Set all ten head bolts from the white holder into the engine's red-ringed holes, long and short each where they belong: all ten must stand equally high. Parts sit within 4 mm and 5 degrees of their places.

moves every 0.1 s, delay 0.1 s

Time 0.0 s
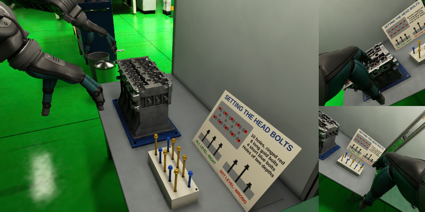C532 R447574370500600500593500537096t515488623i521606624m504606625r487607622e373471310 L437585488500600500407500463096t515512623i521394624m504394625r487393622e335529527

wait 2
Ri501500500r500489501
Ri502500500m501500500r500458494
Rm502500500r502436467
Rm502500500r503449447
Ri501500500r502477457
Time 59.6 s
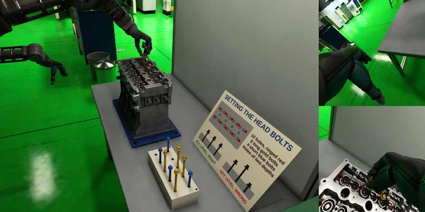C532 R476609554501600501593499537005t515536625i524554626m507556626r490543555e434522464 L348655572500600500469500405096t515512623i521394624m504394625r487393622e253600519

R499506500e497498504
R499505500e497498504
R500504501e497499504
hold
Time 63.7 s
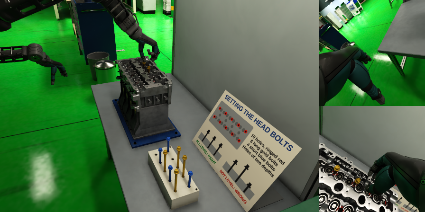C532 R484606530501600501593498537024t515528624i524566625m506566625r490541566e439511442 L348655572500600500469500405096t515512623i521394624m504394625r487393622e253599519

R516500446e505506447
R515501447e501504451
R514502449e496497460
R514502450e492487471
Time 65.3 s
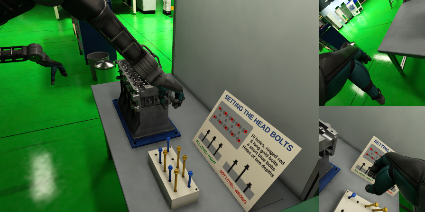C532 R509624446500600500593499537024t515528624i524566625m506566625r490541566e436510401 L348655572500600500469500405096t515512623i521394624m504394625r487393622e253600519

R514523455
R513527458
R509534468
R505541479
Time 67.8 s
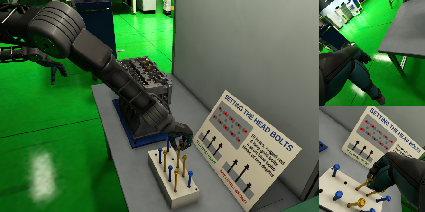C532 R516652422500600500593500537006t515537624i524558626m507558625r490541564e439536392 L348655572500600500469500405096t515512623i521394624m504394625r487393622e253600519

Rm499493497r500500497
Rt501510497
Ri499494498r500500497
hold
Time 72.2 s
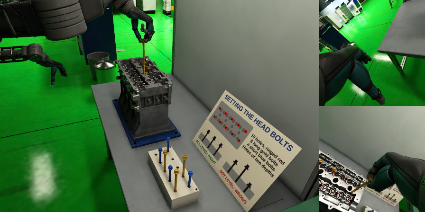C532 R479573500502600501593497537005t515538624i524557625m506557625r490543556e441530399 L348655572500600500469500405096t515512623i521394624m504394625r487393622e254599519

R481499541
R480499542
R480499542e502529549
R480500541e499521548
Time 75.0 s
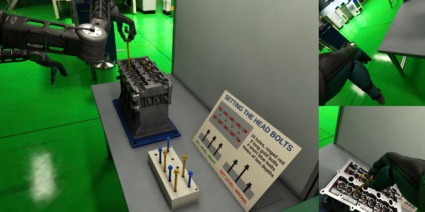C532 R457587547502600502593498537005t515538624i524557625m505557625r490543556e440561447 L348655572500600500469500405096t515512623i521394624m504394625r487393622e253600519

R500501500
R499503501
R499507501
R500509500
R500509500
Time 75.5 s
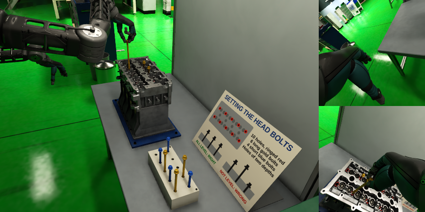C532 R456589547502600502593498537005t515538624i524557625m505557625r490543556e440562447 L348655572500600500469500405096t515512623i521394624m504394625r487393622e253600519

R500508500
R500507501t500512496m501491495
R500506500
R500505500500500501500
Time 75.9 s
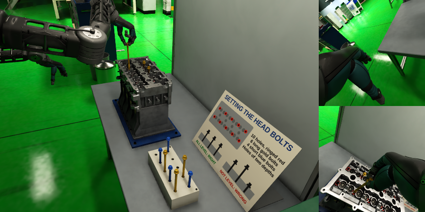C532 R456592547502600502593498537005t515538624i524557625m506557625r490543556e440563447 L348655572500600500469500405096t515512623i521394624m504394625r487393622e253600519

R501505500
R501503500
hold
hold
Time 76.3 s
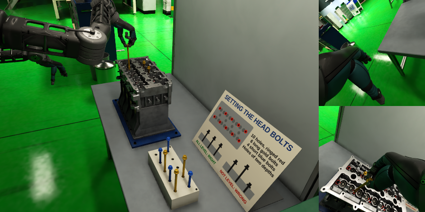C532 R456594547501600502593499537005t515538624i524557625m507557625r490543556e440563447 L348655572500600500469500405096t515512623i521394624m504394625r487393622e253600519

hold
R500504500
R500510500
R500516500
R500518500
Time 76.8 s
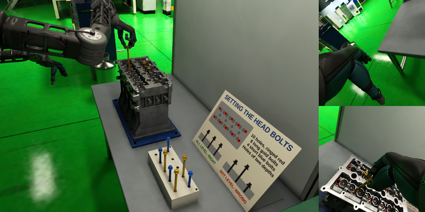C532 R456596547501600502593499537005t515538624i524557625m507557625r490543556e440564446 L348655572500600500469500405096t515512623i521394624m504394625r487393622e253600519

R500519500
R501519500t502512496i498494498
R501518500e500502497
R500516500
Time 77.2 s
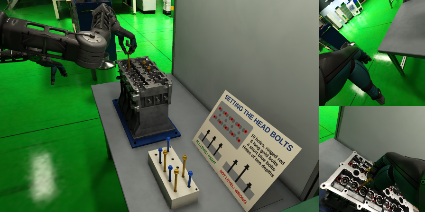C532 R457604547501600502593499537005t515538624i524557625m507557625r490543556e439566445 L348655572500600500469500405096t515512623i521394624m504394625r487393622e253600519

R500513500
R500511500
R500508500
R500507500
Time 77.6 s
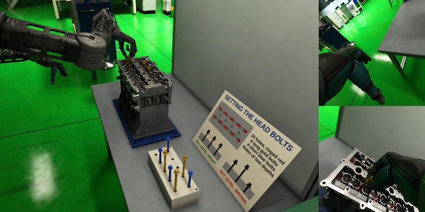C532 R457609547501600502593499537005t515538624i524557625m507557625r490543556e439567445 L348655572500600500469500405096t515512623i521394624m504394625r487393622e253600519

R500506500
R500505500
hold
hold
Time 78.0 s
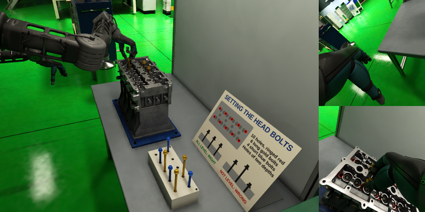C532 R457612547501600502593499537005t515538624i524557625m507557625r490543556e439568445 L348655572500600500469500405096t515512623i521394624m504394625r487393622e253600519

hold
R500502500
R500505500
R500510500
R500512500
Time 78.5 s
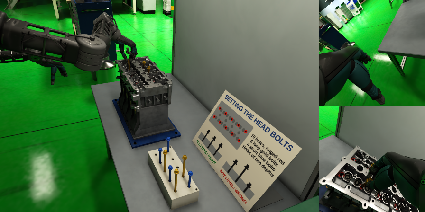C532 R457613547501600502593499537005t515538624i524557625m507557625r490543556e438568445 L348655572500600500469500405096t515512623i521394624m504394625r487393622e253600519

R500512500
R500509501
hold
hold
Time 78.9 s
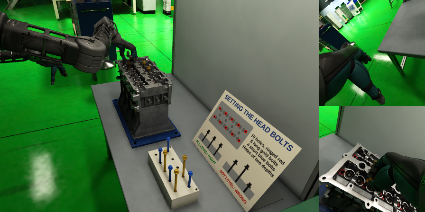C532 R457618547501600502593499537005t515538624i524557625m507557625r490543556e438570445 L348655572500600500469500405096t515512623i521394624m504394625r487393622e253600519

hold
R500500500t501506498i499497499m499495497
Rt500499500i500499500m500499500
Rt500498500i500502500m500502500
Rt500496500i500504500m501505500
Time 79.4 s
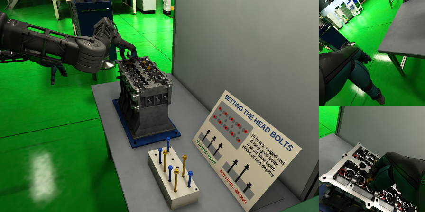C532 R457618547501600502593499537006t515537624i524557625m506557625r490543556e438570445 L348655572500600500469500405096t515512623i521394624m504394625r487393622e253600519

Rt500491500i500509500m500509500r500499502
Ri500508500r500498506
Rt500495500i500504500m499504500r500497507
Rr500498506
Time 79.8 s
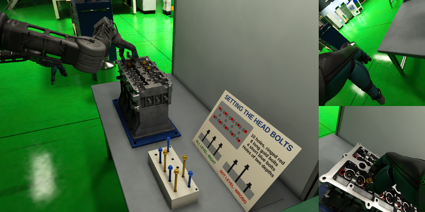C532 R457618547501600502593499537022t515529624i524565625m507565625r490542558e438570445 L348655572500600500469500405096t515512623i521394624m504394625r487393622e253600519

Rr500500505
Rr500500503
hold
Rr500500501
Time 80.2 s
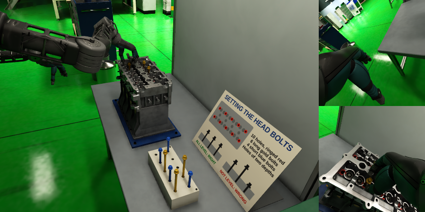C532 R457618547501600502593499537024t515528624i524566625m506566625r490540565e438570445 L348655572500600500469500405096t515512623i521394624m504394625r487393622e253600519

hold
R499497500
R499493500
R500486499
R501478498
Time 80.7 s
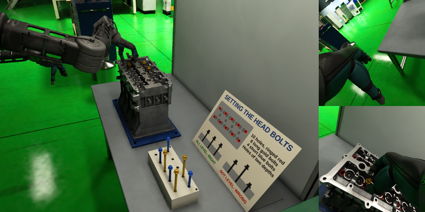C532 R456616547501600502593499537024t515528624i524566625m506566625r490540566e438570445 L348655572500600500469500405096t515512623i521394624m504394625r487393622e253600519

R505476491
R511479478
R516487465
R519494457
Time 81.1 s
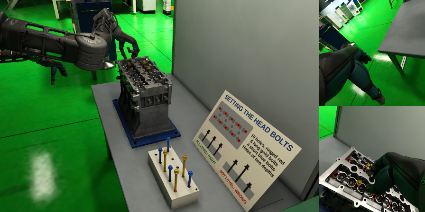C532 R459607541501600502593498537024t515528624i524566625m506566625r490540566e440566441 L348654572500600500469500405096t515512623i521394624m504394625r487393622e253600519

R521499454e510473454
R522500454e508467454
R522500454
R522500454
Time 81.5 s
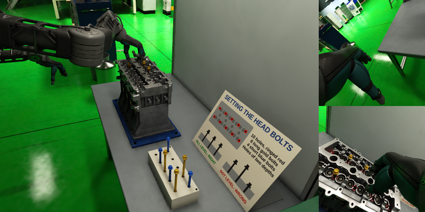C532 R468607522501600502593498537024t515528624i524566625m506566625r490540566e444556422 L348655572500600500469500405096t515512623i521394624m504394625r487393622e253599519

R521500454
R521499454
R521499454499500501500
R522500454
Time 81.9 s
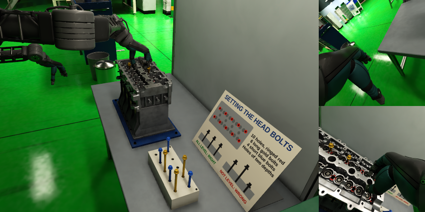C532 R477606504501600502593498537024t515528624i524566625m506566625r490540566e444539406 L348655572500600500469500405096t515512623i521394624m504394625r487393622e253600519

R522502454
R522503455
R521505456499500500500
R522508456
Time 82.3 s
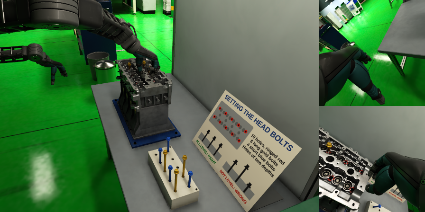C532 R486607485500600501593499537024t515528624i524566625m506566625r490540566e439523396 L348655572500600500469500405096t515512623i521394624m504394625r487393622e253599519

R521512455
R521514455
R520516455
R520517457
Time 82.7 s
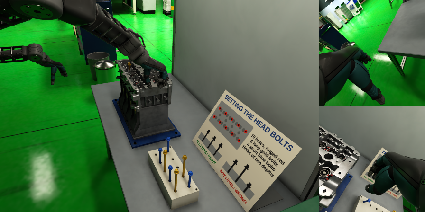C532 R493611469500600501593499537024t515528624i524566625m506566625r490540566e434515391 L348655572500600500469500405096t515512623i521394624m504394625r487393622e253599519

R520517457
R521517456499500500500
R521517456
R520517458
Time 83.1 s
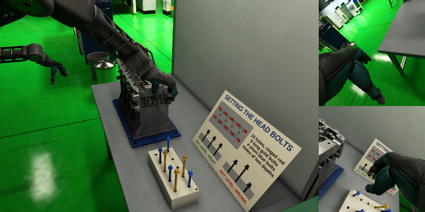C532 R503619449500600500593500537024t515528624i524566625m506566625r490540566e432512389 L348655572500600500469500405096t515512623i521394624m504394625r487393622e253600519

R519518458
R519518457
R519518456
R520517455
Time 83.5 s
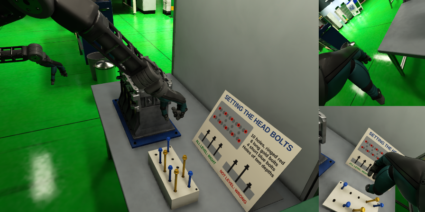C532 R510626432500600500593500537024t515528624i524566625m506566625r490540566e433513391 L348655572500600500469500405096t515512623i521394624m504394625r487393622e253600519

R521519457
R521523460
R517529468
R511535478
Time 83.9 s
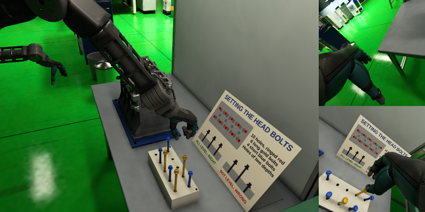C532 R518634416500600500593500537024t515528624i524566625m506566625r490540566e438517399 L348655572500600500469500405096t515512623i521394624m504394625r487393622e253600519

R505536489
R502533497
R501525500
R501517501
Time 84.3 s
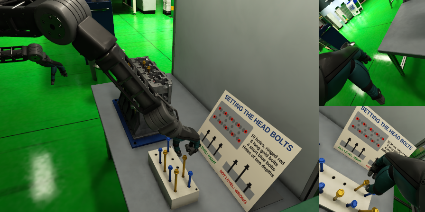C532 R520649410500600500593500537024t515528624i524566625m506566625r490540566e441531400 L348655572500600500469500405096t515512623i521394624m504394625r487393622e253600519

R501509500
R501504500
hold
hold
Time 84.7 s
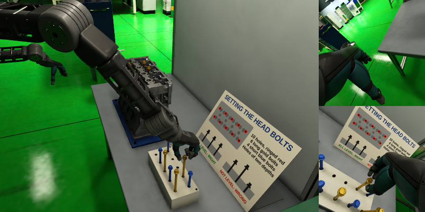C532 R521652410500600500593500537024t515528624i524566625m506566625r490540566e442536400 L348655572500600500469500405096t515512623i521394624m504394625r487393622e253600519

hold
Rt500505500i500496500m500495500
R500500500
Rt500505500i500496500m500495500
Rt500505500i500496500m500495500
Rt500504500i500496500m500495500
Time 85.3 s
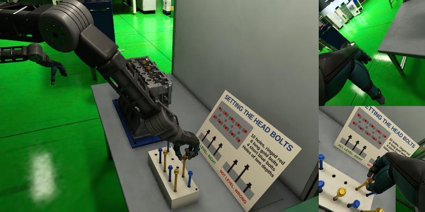C532 R521652410500600500593500537015t515532624i524562625m506562625r490540566e442536400 L348655572500600500469500405096t515512623i521394624m504394625r487393622e254600519

Rt500504500i500495500m500495500
Ri499495500m500495500
Rt500503499i499499500m500499499
Rt501509497i499498499m500498498r500500498
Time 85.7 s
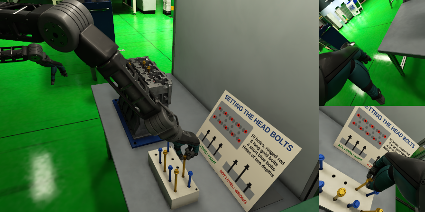C532 R521652410500600500593500537008t515535625i524558626m506557626r490540566e442536400 L348655572500600500469500405096t515512623i521394624m504394625r487393622e254599519

Rr500500497
Ri499496499m500495499
Rt500508498i499495498m500494498r500500497
Rt500509497i499494498r500500497
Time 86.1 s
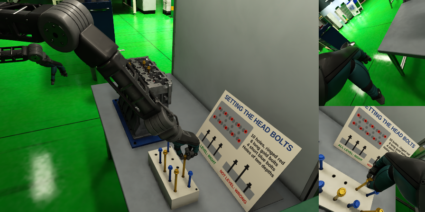C532 R521652410500600500593500537006t515537624i524558626m506557626r490540563e442536400 L348655572500600500469500405096t515512623i521394624m504394625r487393622e254600519

Rt501511497m500494497
Rt501512496r500501497
Rt501513496i499494498m499493497
Rt501514495r500501498
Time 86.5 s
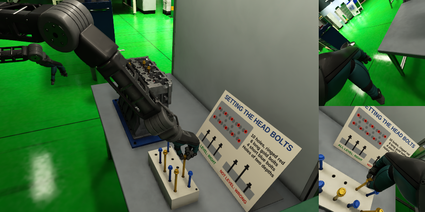C532 R521652410500600500593500537006t515537624i524557625m507556626r490541560e442536400 L348655572500600500469500405096t515512623i521394624m504394625r487393622e254600519

Rt501515495m499492496r500501498
hold
hold
Rr500501498e499502495
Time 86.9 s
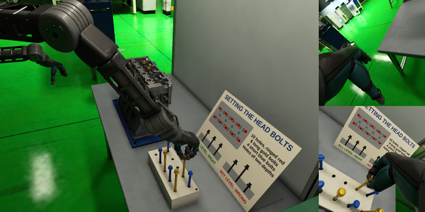C532 R521652410500600500593500537005t515537624i524557625m506556626r490542557e442536400 L348655572500600500469500405096t515512623i521394624m504394625r487393622e254600519

hold
Re498502493
hold
Re498503492
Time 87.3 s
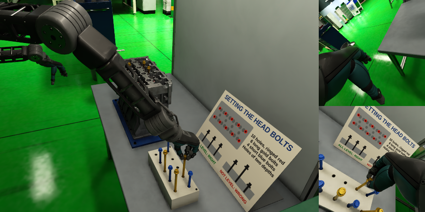C532 R521652410500600500593500537004t515537624i524557625m506556625r490543556e441536398 L348654572500600500469500405096t515512623i521394624m504394625r487393622e253599519

hold
Re497503491
hold
Re497503491
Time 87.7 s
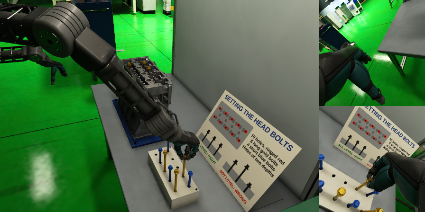C532 R521652410500600500593500537004t515537624i524557625m506556625r490543556e440537396 L348655572500600500469500405096t515512623i521394624m504394625r487393622e253600519

hold
Re497503492
hold
Re498503493
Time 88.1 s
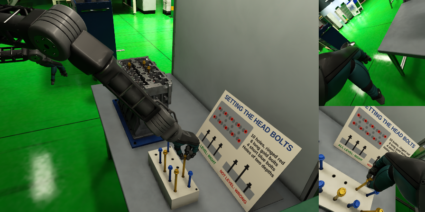C532 R521652410500600500593500537004t515537624i524557625m506556625r490543556e439538393 L348655572500600500469500405096t515512623i521394624m504394625r487393622e253600519

hold
Re497504494 Le500499500
hold
Re497504495 Le500499500
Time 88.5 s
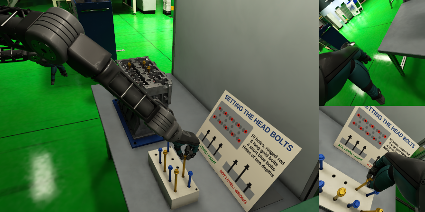C532 R521652410500600500593500537004t515537624i524557625m506556625r490543556e438539390 L348654572500600500469500405096t515512623i521394624m504394625r487393622e253600519

hold
Re497504495 Le500499500
hold
Re497504496
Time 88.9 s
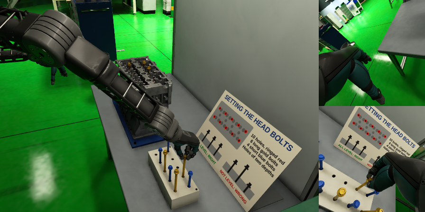C532 R521652410500600500593500537004t515537624i524557625m506556625r490543556e437540389 L348655572500600500469500405096t515512623i521394624m504394625r487393622e253599519

hold
Re497504495 Le500500500
hold
Rt500513495
